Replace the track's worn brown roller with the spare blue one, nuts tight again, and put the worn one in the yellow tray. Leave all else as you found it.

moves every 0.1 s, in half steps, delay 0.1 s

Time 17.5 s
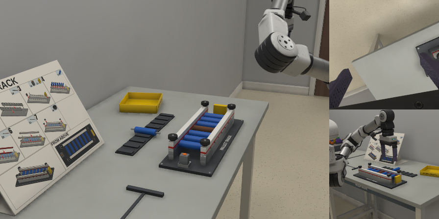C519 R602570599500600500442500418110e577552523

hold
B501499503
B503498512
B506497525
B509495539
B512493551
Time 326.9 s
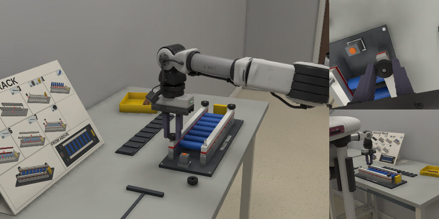C519 R505611512500600501423500564026e578558458

R502500499500628500500
R502500499500626500500
R502500499500626500500e495532494
R502500499500628500500
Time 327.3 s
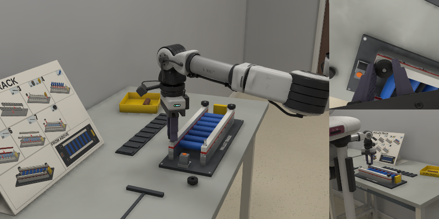C519 R505612512501600500501500600026e577563458

R503498497500628500500
R503498497500628500500
R503498497500626500500
R503498497500626500500
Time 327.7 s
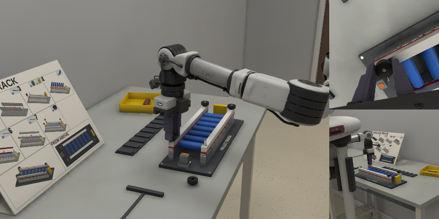C519 R506612513500600500579500562026e576567457

R501498496500628500500e502498499
R501500496500628500500e504488499
R501500496499626502500
R501500496499626502500
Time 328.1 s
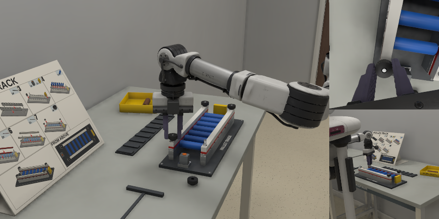C519 R506612513500600500598500478026e576567457

R499500496499628502500
R499500496499628502500e502490501
R499500496499626502500
R501500496499626502500
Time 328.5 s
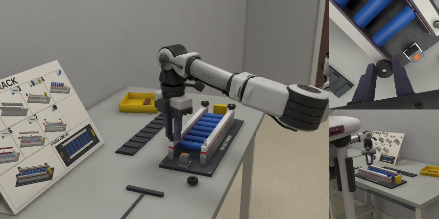C519 R506612512500600500545500411026e576567457

R501500496500620500515
R499500498500582500511
R499500498500538500500
hold
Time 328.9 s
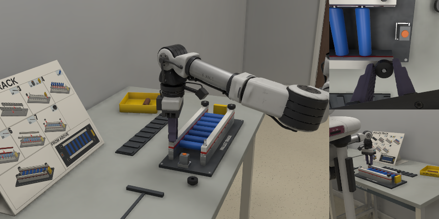C519 R506612512500600500478500402041e576570457

hold
hold
hold
hold
R500500500500450500500
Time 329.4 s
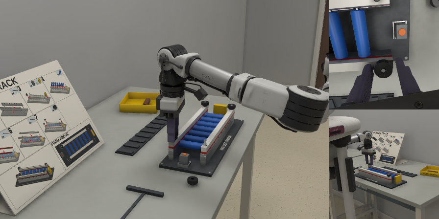C519 R506612512500600500476500403037e576570457

R500500500500402500500
R500500500500376500500
R500500500500374500500
R500500500500372500500
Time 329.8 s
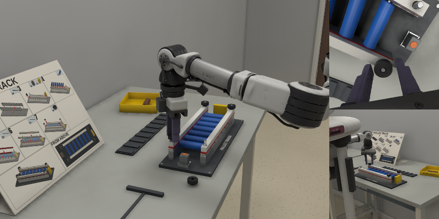C519 R506612512500600500549500413037e577566457

R500500500500372500500
R500500500500372500500
R500500500500372500500
R500500500500374500500
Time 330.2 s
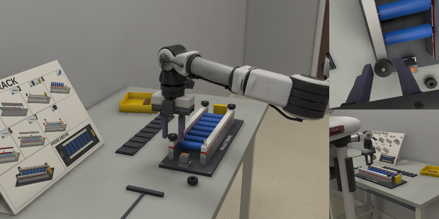C519 R506612512500600499599500484037e577562457

R500500500500374500500
R500500500500374500500e507466506
R500498500500372500500
R500498500500372500500
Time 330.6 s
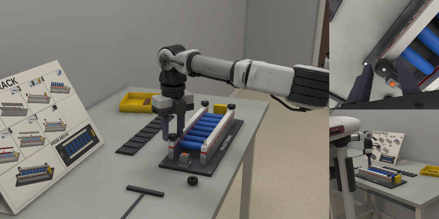C519 R506612512500600499575500566037e579555459

R500500500500372500500
R500500500500374500500e501490502
R500500500500374500500e500500500
R500500500500372500500e502498501
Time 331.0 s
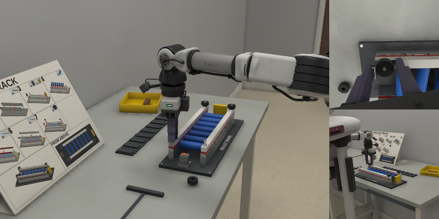C519 R506612512501600500496500600037e579552459

R500500500500372500500e501504498
R500500500500374500500
R501502498500374500500e501502498
R501500498498372499500e501504498
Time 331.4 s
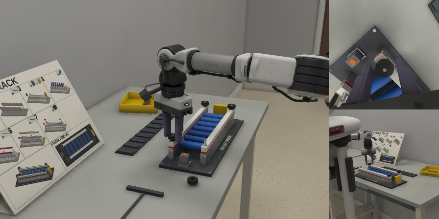C519 R506612512501600501420500560037e579552459

R500500500500372500500
R500500500500372500500e500500500
R502500501500380500463e501504498
R500500500500420500500
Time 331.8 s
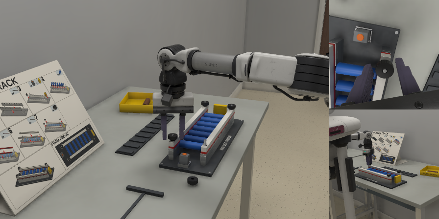C519 R506612512500600501403500477037e580553459

R500498500500464500500
R500498500500490500500
hold
hold
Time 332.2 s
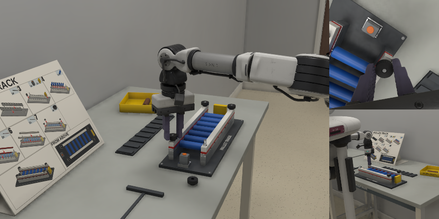C519 R506611512500600501408500461027e580552459

hold
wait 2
R500500500500550500500
R500500500500600500500
R500500500500626500500
